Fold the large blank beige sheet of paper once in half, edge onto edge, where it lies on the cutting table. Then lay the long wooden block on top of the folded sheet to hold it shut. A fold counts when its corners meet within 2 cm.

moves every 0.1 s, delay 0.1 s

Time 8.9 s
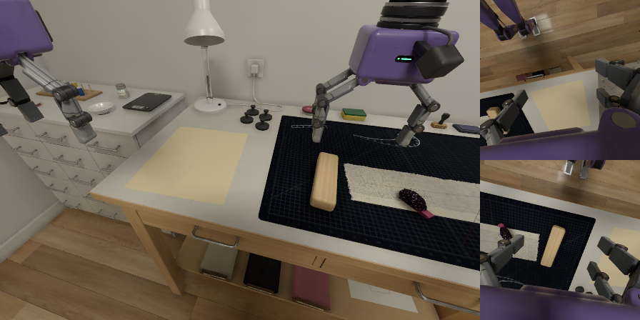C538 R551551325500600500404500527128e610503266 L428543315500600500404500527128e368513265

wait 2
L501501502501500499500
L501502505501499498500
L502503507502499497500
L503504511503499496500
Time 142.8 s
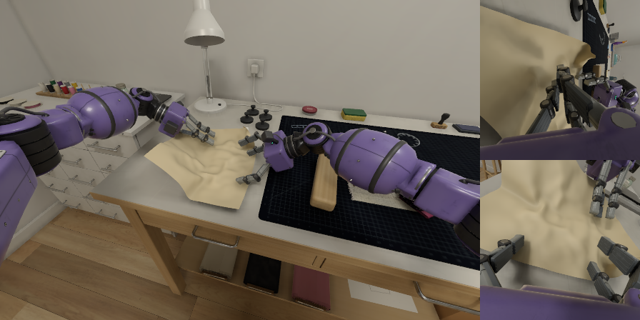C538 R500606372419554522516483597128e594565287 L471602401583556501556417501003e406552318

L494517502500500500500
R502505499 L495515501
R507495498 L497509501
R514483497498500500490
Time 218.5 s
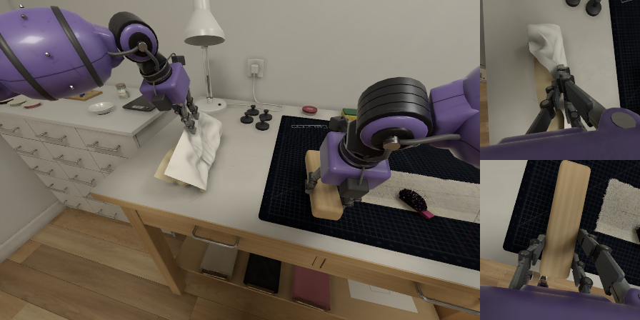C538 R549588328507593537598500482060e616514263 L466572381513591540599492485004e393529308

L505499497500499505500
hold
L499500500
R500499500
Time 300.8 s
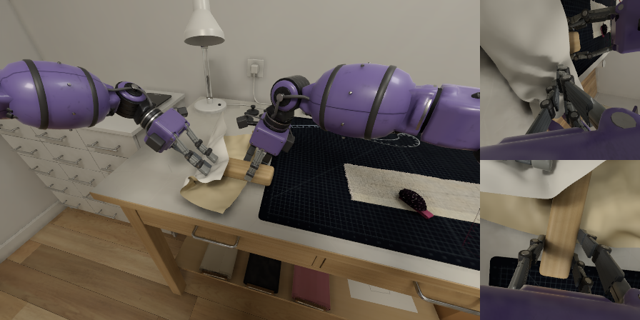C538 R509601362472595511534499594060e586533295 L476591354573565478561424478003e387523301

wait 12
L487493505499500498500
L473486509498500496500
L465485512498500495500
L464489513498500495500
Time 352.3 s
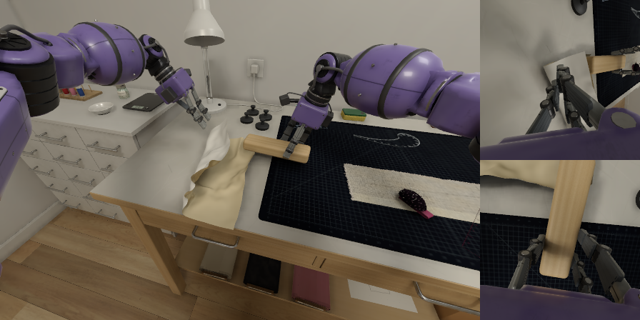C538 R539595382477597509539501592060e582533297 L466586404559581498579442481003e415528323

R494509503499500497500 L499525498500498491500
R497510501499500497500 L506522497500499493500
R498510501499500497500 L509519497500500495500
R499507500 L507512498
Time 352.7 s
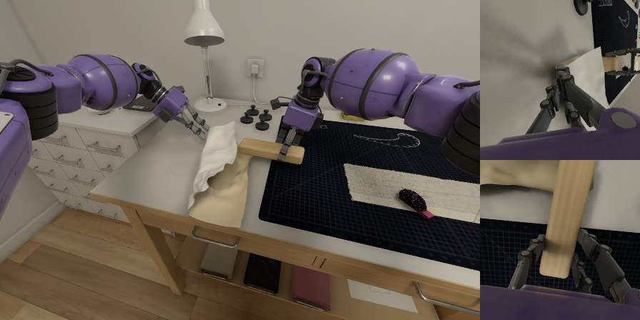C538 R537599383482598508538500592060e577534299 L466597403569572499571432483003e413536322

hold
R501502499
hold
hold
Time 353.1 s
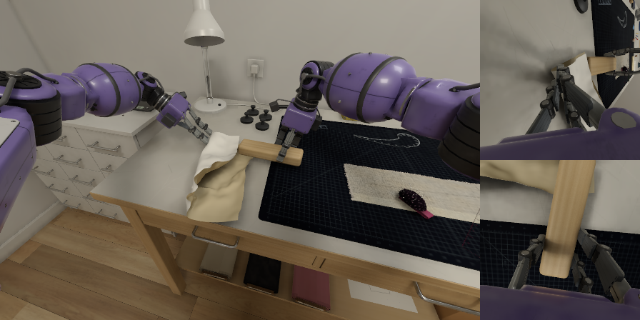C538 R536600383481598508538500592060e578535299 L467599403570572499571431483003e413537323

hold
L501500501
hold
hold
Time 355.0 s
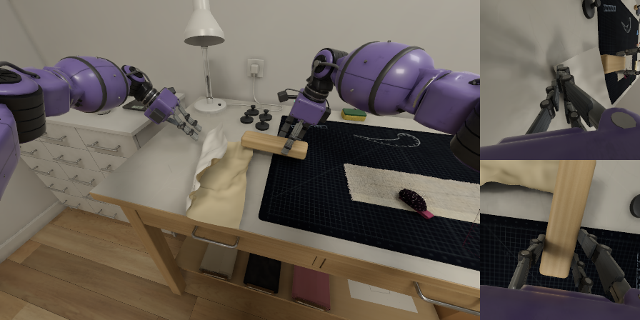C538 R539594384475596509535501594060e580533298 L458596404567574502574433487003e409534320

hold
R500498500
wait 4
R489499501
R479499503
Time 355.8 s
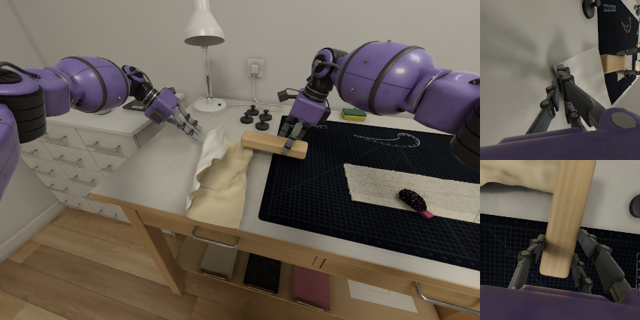C538 R538593384475596509535501594060e579533298 L458596404567574502574434487003e409534320

R476501503500500499500
R480503503500500498500 L499500500
R487508502500500498500
R493512501499500498500
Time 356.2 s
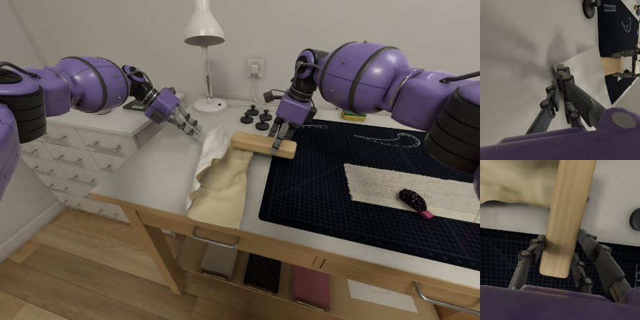C538 R529595385478597508535500594060e572533301 L458596404567574502574433487003e409534320

R496515500499500497500
R497513501499500496500 L500500500
R498508500
hold
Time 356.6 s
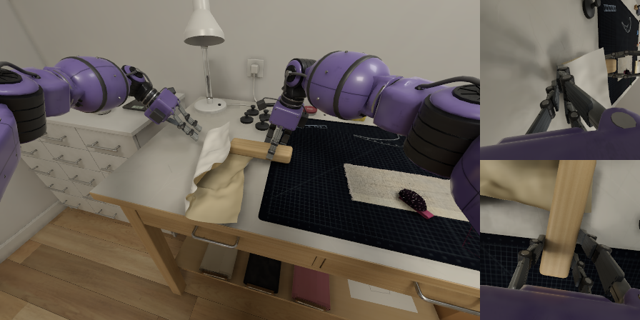C538 R528600386481598507535500594060e569536302 L458596404567574502574433487003e409534320

hold
R501501500
hold
hold
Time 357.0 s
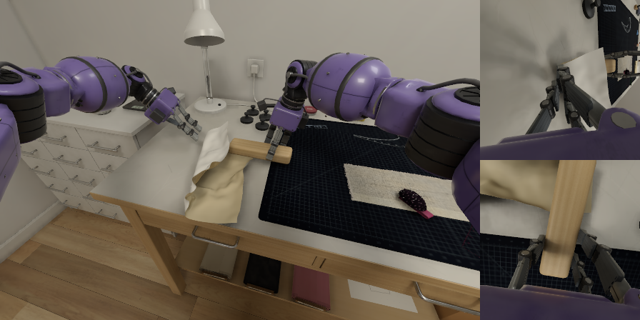C538 R528601386481598507535500594060e569536302 L458596404567574502574433487003e409534320

hold
hold
hold
hold
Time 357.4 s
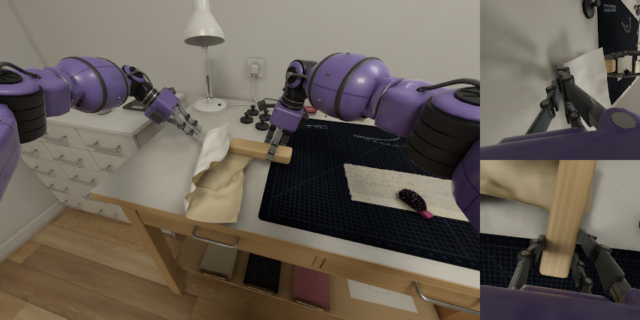C538 R528601386480598507535500594060e569536302 L458596404567574502574433487003e409534320

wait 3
L503506499498498499500
L506512498496496498500
L508512497496496499500
L509506498498497501500
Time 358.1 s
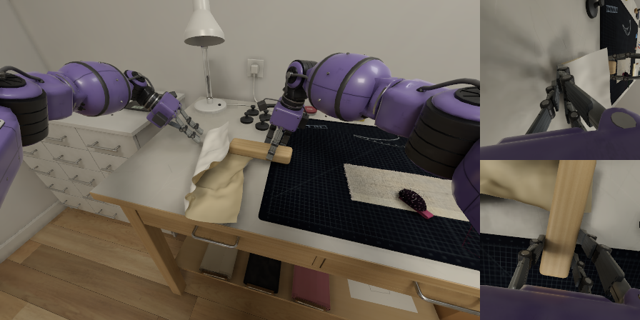C538 R528601386480598507535500594060e569536302 L461599403568573502573432493003e409536320

L509501498499499503500
L509496498500500504500
L509494499500501506500
L508493499499502507500
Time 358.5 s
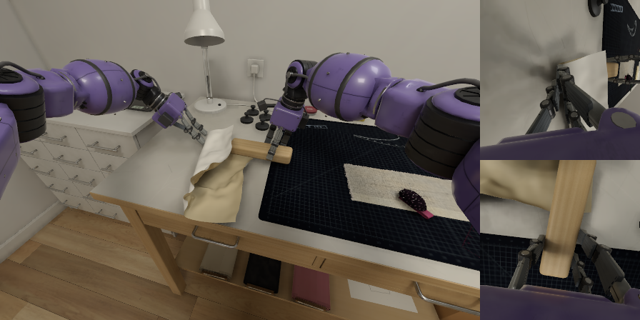C538 R528601386481598507535500594060e569536302 L464599403564577502577437494003e410533321

L510493499499502508500e511487504
L509494499500501509500e510484504
L509495499501501509500
L510496499500502510500
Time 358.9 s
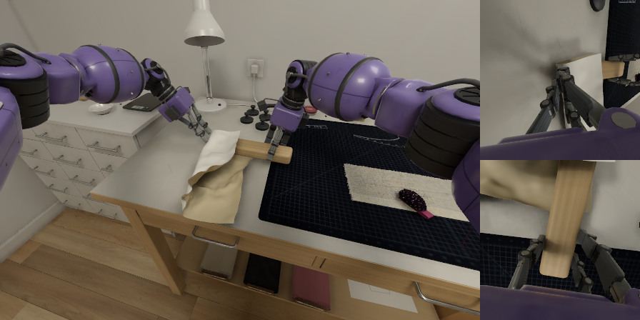C538 R528601386481598507535500594060e569536302 L468596402553585501584447492003e414527322

L511496500500502511500
L511496500500502511500
L510499499500502511500
L510500499500502510500
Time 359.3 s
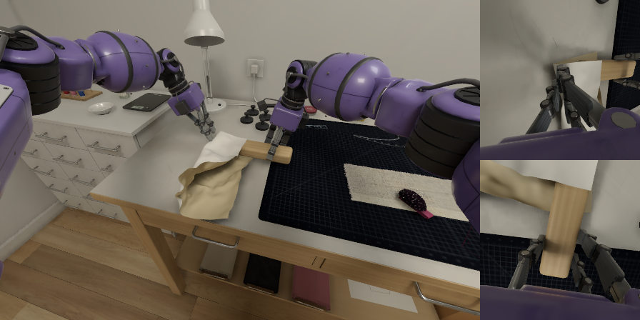C538 R528601386481598507535500594060e569536302 L473595402539592499592461490003e421522324

L511502499500502510500
L511504499500502510500
L511505499501502509500
L510505499501502509500
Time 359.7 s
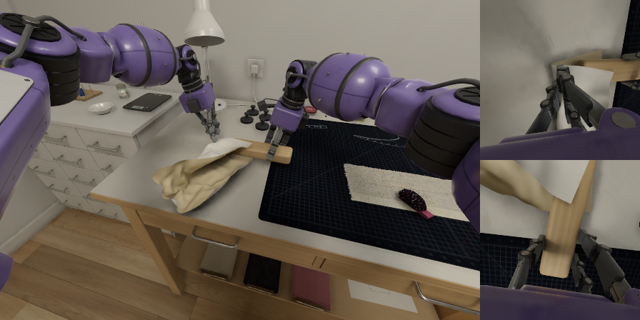C538 R528601386481598507535500594060e569536302 L477596401525597498596475486003e429520326

L506503499
L503502500500500502500
hold
L500501501
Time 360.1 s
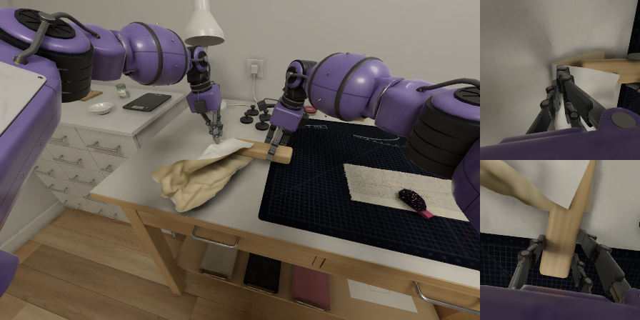C538 R528601386481598507535500594060e569536302 L479596401520598498597480485003e432520327

hold
hold
hold
hold
L493498501500499493500
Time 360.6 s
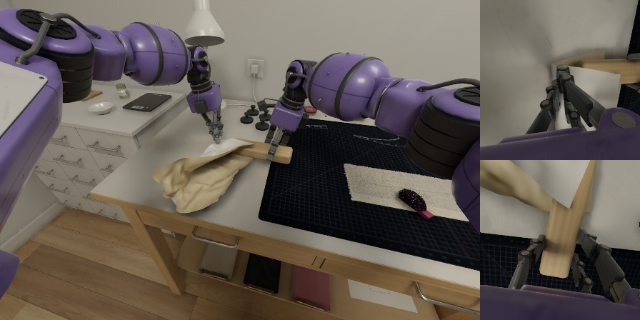C538 R528601386481598507535500594060e569536302 L479596401520598498597480485003e432520327

L486495501500497487500
L481495502500496484500
L482496502500497484500
L483499502499497484500
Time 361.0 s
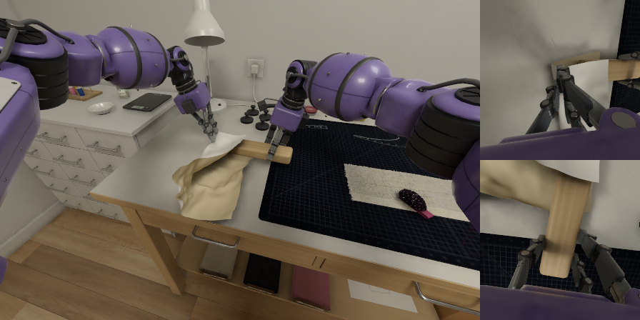C538 R528601386481598507535500594060e569536302 L472594402540592499591460490003e420523324

L482501503499497483500
L480504502500498484500
R500500500 L479504500500498486500
R502496499500500500500 L480503497500498488500
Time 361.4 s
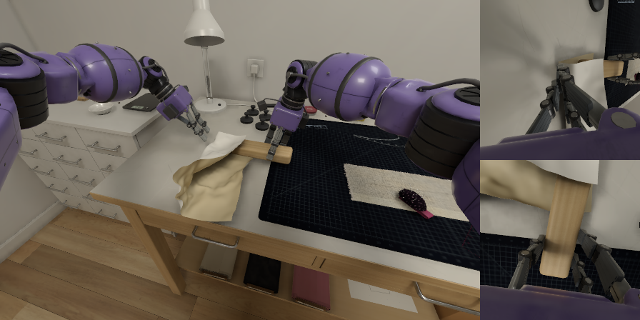C538 R528601386481598507535500594060e569536302 L464595402560580501580440493003e411530321

R505492498501500503500 L480504494500499490500
R505487498502499504500 L481503488499501491500
R505486497502499504500 L483502481498502492500
R505485497501499504500 L485502476497504494500e483499487
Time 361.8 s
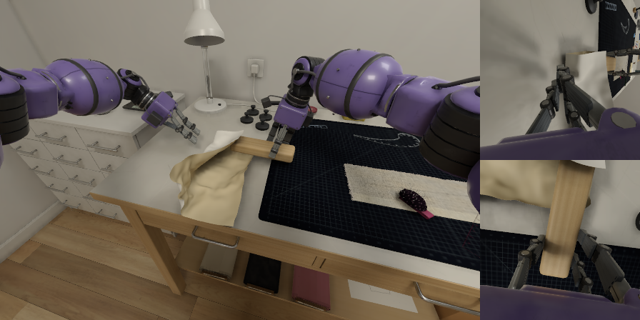C538 R530597385477597509534500594060e574534300 L456597397571571499571429494003e402534316

R505486497 L487501474497505495500e485497489
R504491499 L493500483
R501497500500500501500 L497501494
hold
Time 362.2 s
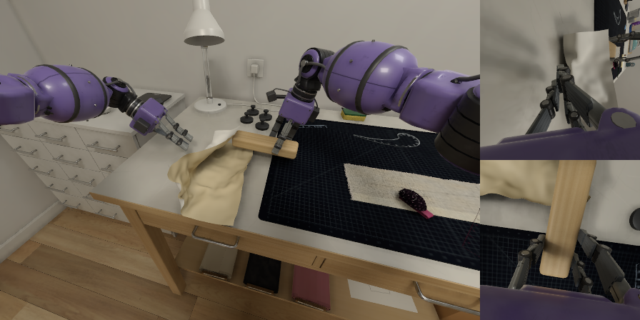C538 R532593384475596508533500594060e576533300 L452597390574567495567426493003e398532313

hold
R500499499
hold
hold
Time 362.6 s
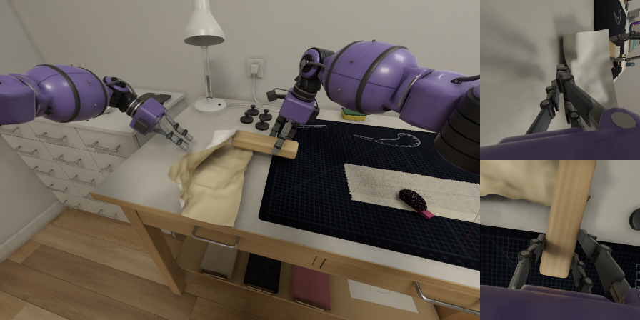C538 R531593384475596508533500594060e576533300 L452597390574567494567426493003e398533313

L499500499
hold
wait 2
R501498488 L501500497500501501500
R501497475500499501500 L502500494500502502500
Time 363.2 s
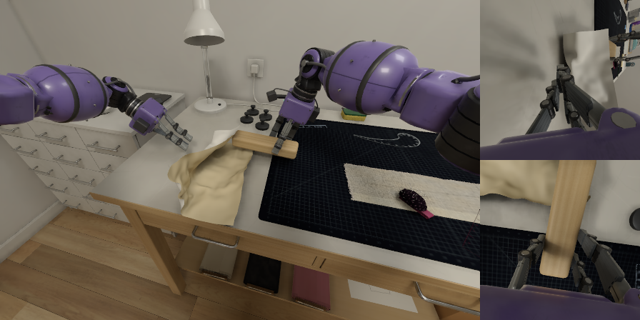C538 R531593383475596508533500594060e579532298 L452597390573568494567426493003e398532312

R500496468500498501500 L503499492500502502500
R496496467500498501500 L503499492501502502500
R492498468500497500500e520492489 L502501493501502502500
R489501471499496500500e514493491 L502501493500502503500
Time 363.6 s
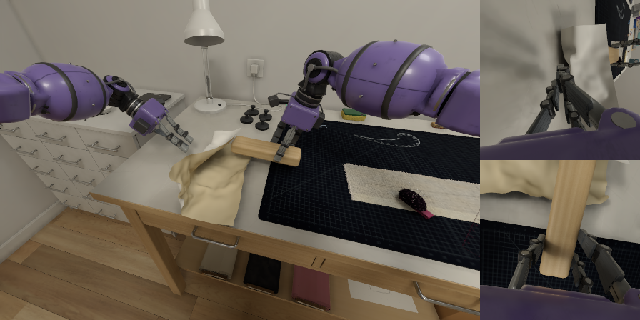C538 R530592370475596509531500595060e591529292 L453597387571570493569429490003e396531311

R489503478499497500500 L502501492
R491506485499498499500 L503500493500502502500
R492509493499498497500 L502500493500502503500
R494513498499499497500 L503501493500502503500
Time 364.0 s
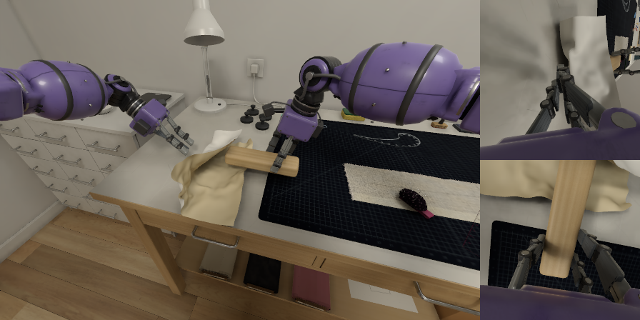C538 R526594362477597507527500596060e591529292 L454597384568572491571431488003e395529310

R497514500499499497500 L502501493500502502500
R498513501499500497500 L502500493501502502500
R499507500
hold
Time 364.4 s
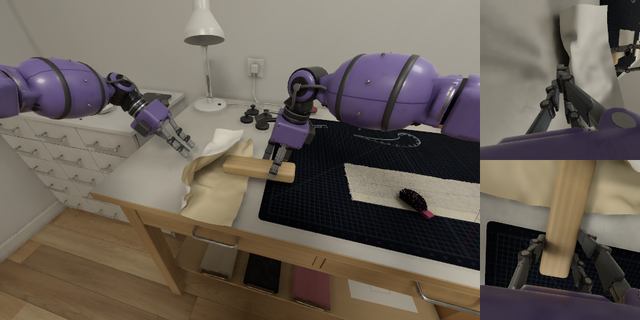C538 R524600362481598505527500596060e589530293 L455597381565575489573434485003e394527309

R501501500 L500500500
hold
hold
hold
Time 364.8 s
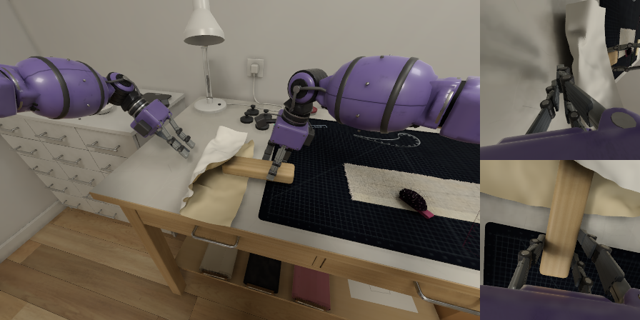C538 R525600362480598505527500596060e589531293 L455597381565575489574434485003e394527309

hold
hold
hold
L509496497
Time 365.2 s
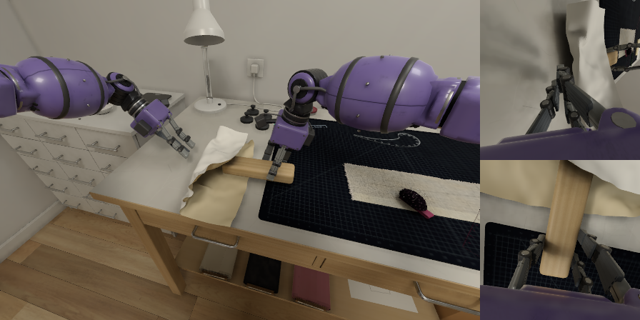C538 R525600362480598505527500596060e589531293 L455597381565575489573434485003e394527309

L518492495500501500500
L521491495
L520493495500501501500
L517497496500501502500
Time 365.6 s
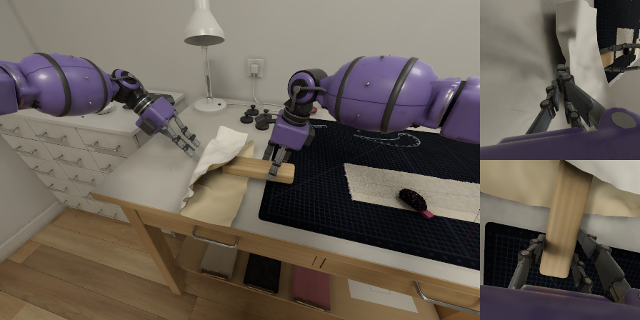C538 R525600362480598505527500596060e589531293 L462594379565575489574434485003e394526309

L515499496500501503500
L512501496501500505500
L510501497501500507500e506489502
L509500498502500509500e508488504
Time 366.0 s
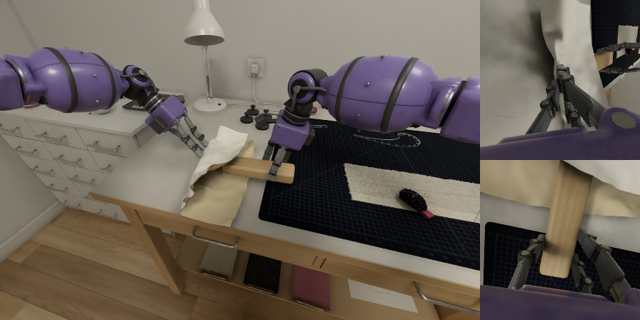C538 R525600362480598505527500596060e589531293 L468594377560579489577439483003e397523310

L509499498502500510500
L509501498502499511500
L509502498502499511500
L509503498502500511500
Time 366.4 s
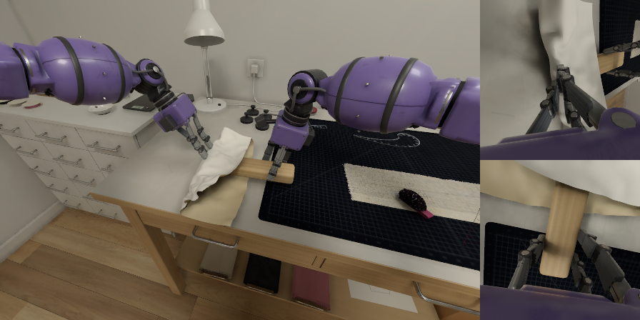C538 R525601362480598505527500596060e589531293 L472594376547588492586452482003e400519312

L508504498502500511500
L508504498502500512500
L507504498502500511500
L505502499502500506500
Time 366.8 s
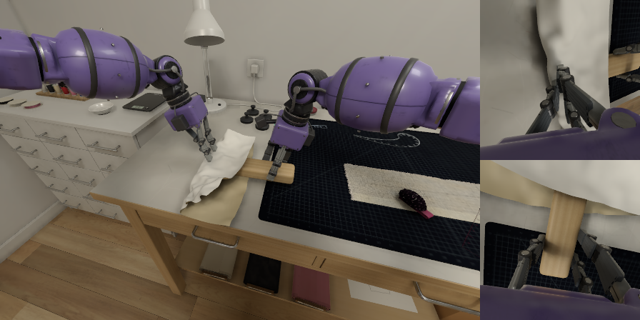C538 R525601362480598505527500596060e589531293 L476596375532595495593468481003e406516315

hold
L500500500500500500500
hold
hold
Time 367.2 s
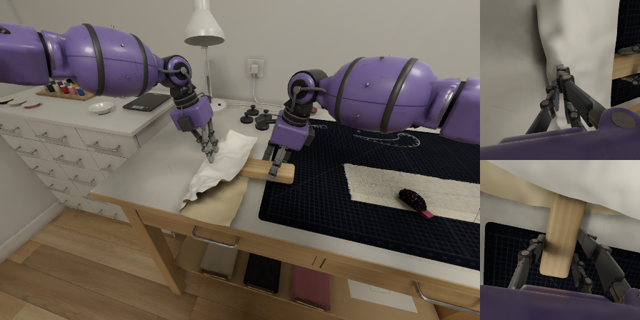C538 R525601362480598505527500596060e589531293 L476596375528596496594472481003e406515315

L502504500500499503500
L503508501501497506500
L504509501501496507500
L504509501501496507500
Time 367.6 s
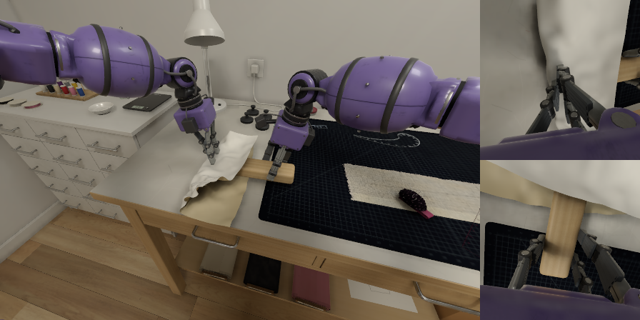C538 R525601362480598505527500596060e589531293 L477599375522598498596478484003e409515317

L503510501501497506500
L502510501501498505500
L502511501501498505500
L502511501501498505500
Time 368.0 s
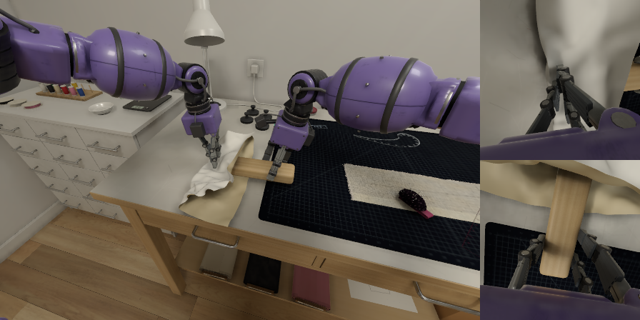C538 R525601362481598505527500596060e589531293 L478602376513599500598487488003e414514319

L502511501500499504500
L501510501500500503500
L500510501500500503500
L499511501500500503500
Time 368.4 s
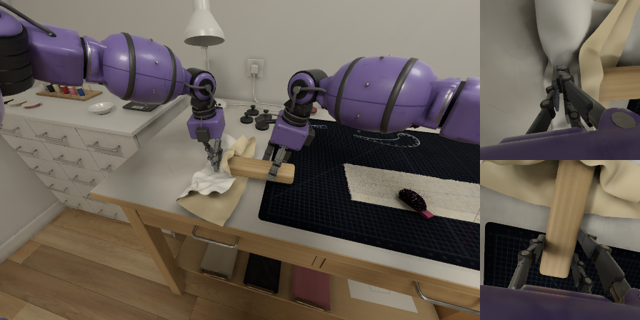C538 R525601362481598505527500596060e589531294 L479606376508600501599492488003e417515321

L499510501
hold
hold
hold
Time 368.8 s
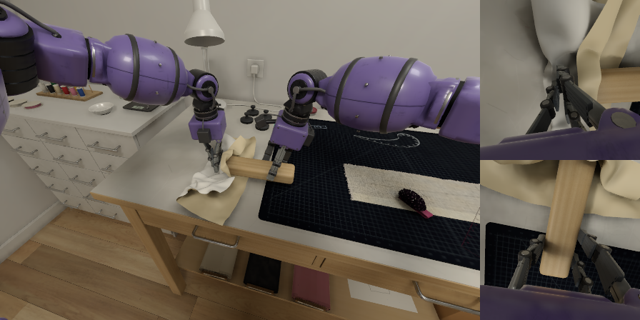C538 R525600362481598505527500596060e589531294 L479606376507600501599493488003e418515321

hold
hold
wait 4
R506498499500499501500
R513495497501499504500
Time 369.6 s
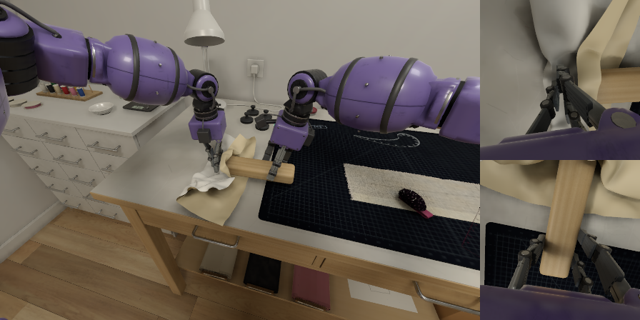C538 R525600362481598505527500596060e590531293 L479606376507600501599493488003e418515321

R518494497501499505500
R521495496501500505500
R523496495 L499507500
R526496494 Le503499501
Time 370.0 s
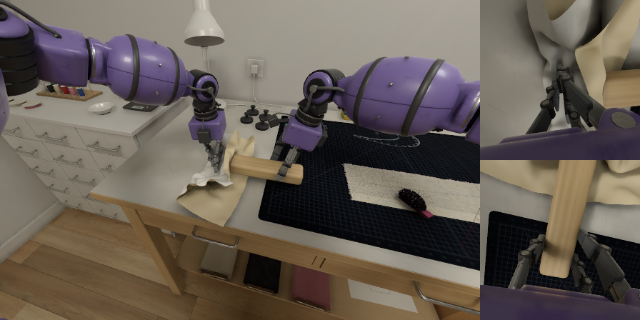C538 R533599359475597507527500596060e599531287 L479606376507600501599493488003e418515321

R527497494500500502500
R526496494
R526493494500500502500
R527490494500500502500
